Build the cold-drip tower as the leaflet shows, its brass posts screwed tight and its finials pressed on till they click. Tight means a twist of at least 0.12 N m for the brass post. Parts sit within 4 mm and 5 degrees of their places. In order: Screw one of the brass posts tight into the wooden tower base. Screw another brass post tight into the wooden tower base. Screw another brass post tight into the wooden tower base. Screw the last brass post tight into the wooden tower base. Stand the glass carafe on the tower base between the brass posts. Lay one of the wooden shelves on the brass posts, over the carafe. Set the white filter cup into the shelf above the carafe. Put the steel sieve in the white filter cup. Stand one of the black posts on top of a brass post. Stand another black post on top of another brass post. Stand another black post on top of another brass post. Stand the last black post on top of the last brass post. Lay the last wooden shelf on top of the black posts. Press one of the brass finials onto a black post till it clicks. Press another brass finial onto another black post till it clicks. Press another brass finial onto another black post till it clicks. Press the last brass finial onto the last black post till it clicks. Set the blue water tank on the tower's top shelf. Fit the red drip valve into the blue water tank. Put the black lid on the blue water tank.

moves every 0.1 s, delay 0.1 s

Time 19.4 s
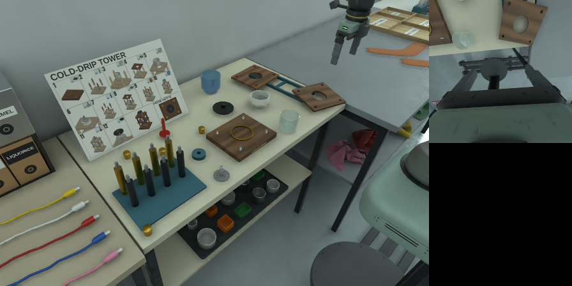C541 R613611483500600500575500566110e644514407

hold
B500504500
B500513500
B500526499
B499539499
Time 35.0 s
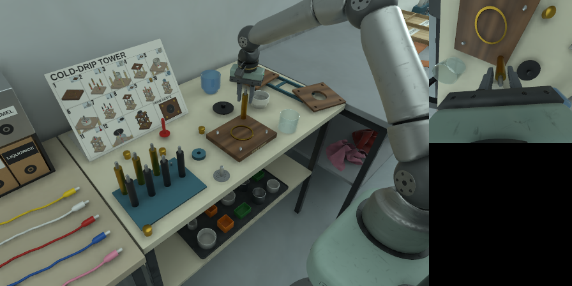C541 R530648474500600501402500522031e587549416

R500500500500471500500
R500500500500491500500
R500500500500499500500
hold
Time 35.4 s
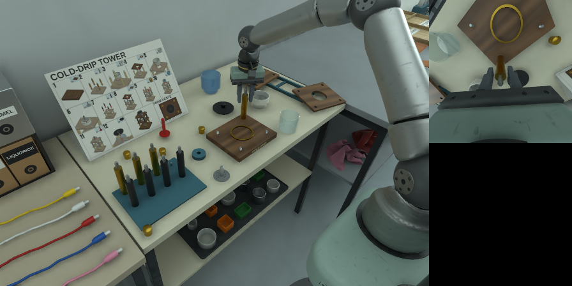C541 R530649474500600501401500487031e590550418

R500500500500500500486
hold
hold
hold
R500500500500504500494
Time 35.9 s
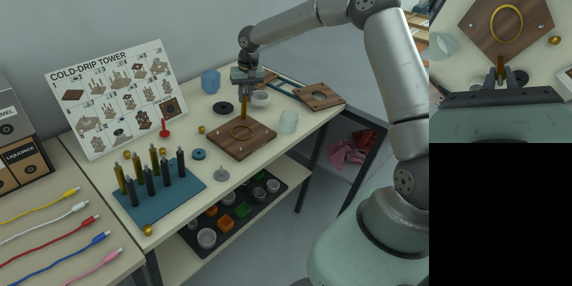C541 R530649474500600501401500487022e590550418

R500500500500523500500
R501500500500544500500
R501500500500553501500
R500500499500553501500
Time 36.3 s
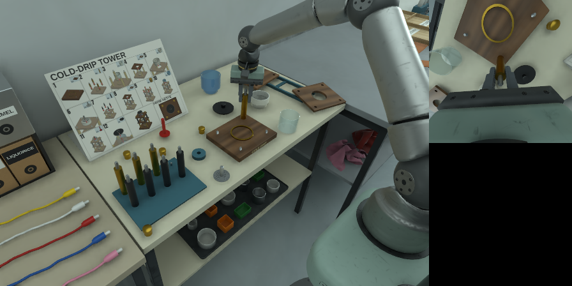C541 R530649475500600501402500522021e588549417

R500500500500553500500
R500500500500554500500e489497494
R500500500500554501500
R500500501501554501500
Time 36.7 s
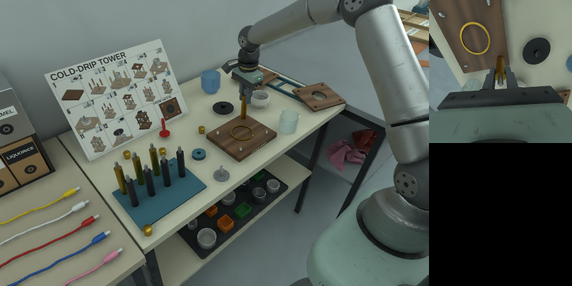C541 R531649475500600501450500586021e582547413

R499501501501554500500
R499501501501554500500
R499501501501553501500
R499501501501553501500
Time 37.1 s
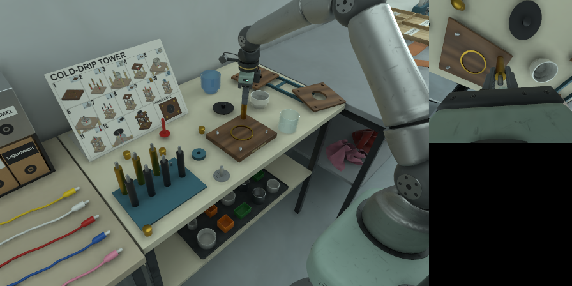C541 R531649474501600500530499595021e576545410

R499501501501554500500
R499501501501554500500
R500501501501554500500
R500501501501554500500
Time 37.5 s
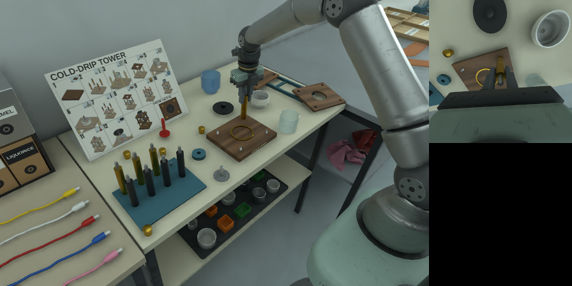C541 R531649474500600500590500543021e570545406

R500501501501554500500
R500501501501553500500
R500501501501553500500
R501501501501554501500
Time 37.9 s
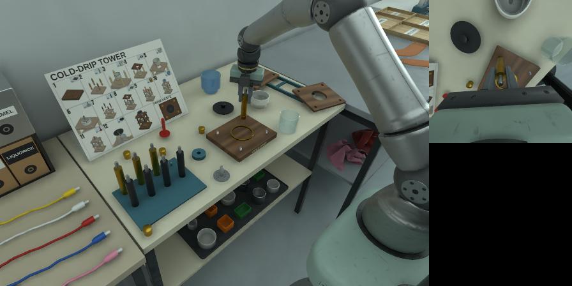C541 R531649473501600500588500453021e562546401

R501501501501554501500
R501501501500554500500
R501501501501554500500
R501501501501554500500
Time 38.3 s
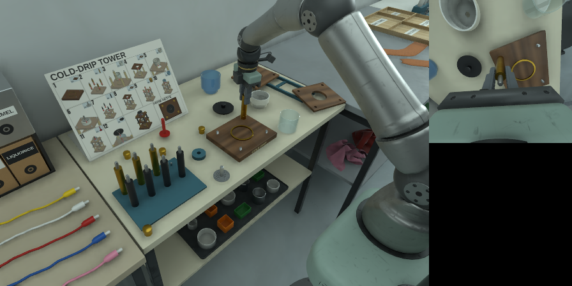C541 R530649473500600500535500406021e557547399

R501501501501553500500
R501501501501551500500
R501501501501536500500
R501501500501519500514
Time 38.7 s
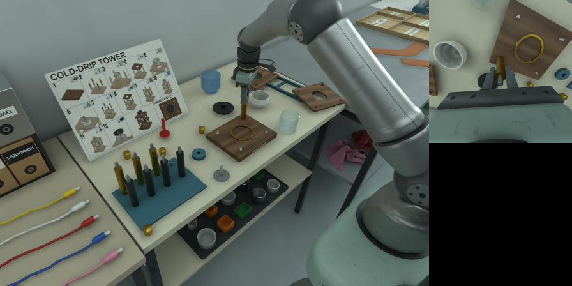C541 R530649474500600500456500410021e551550396

R501501500501507500510
R500501500
R500500500500500500500
R500500500500496500500
